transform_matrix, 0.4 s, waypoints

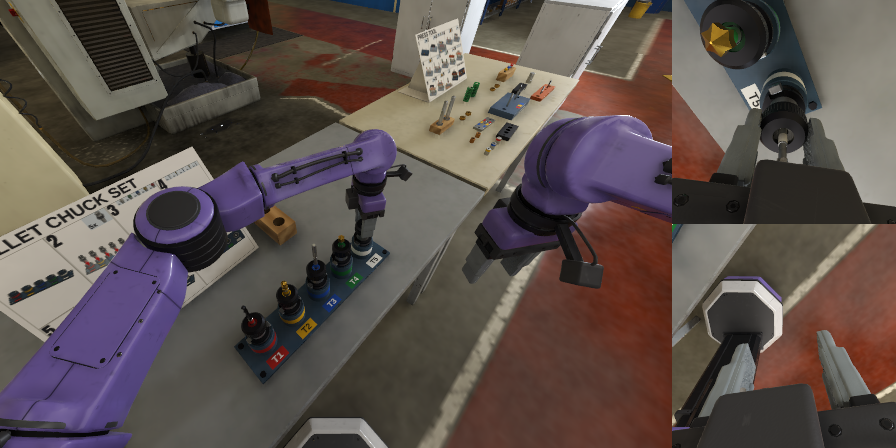R 356 -248 1103, 1 0 -100, 19 -98 0, 59. L 559 -70 976, 0 0 -100, 97 23 0, 40. Base. Head 0 49. Camera 128 -1 1470, 66 0 -75, 0 -100 0
right matrix: 0.981 0.192 0.006 0.356 0.192 -0.981 0.000 -0.248 0.006 0.001 -1.000 1.103; gripper: 0.059
left matrix: -0.225 0.974 0.001 0.559 0.974 0.225 -0.002 -0.070 -0.002 0.001 -1.000 0.976; gripper: 0.040
base: 0.000 0.000 0.000
head: -0.001 0.849

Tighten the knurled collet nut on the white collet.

right matrix: 0.981 0.193 0.006 0.356 0.193 -0.981 0.000 -0.248 0.006 0.001 -1.000 1.104
left matrix: -0.217 0.976 0.001 0.559 0.976 0.217 -0.002 -0.070 -0.002 0.001 -1.000 0.976; gripper: 0.061
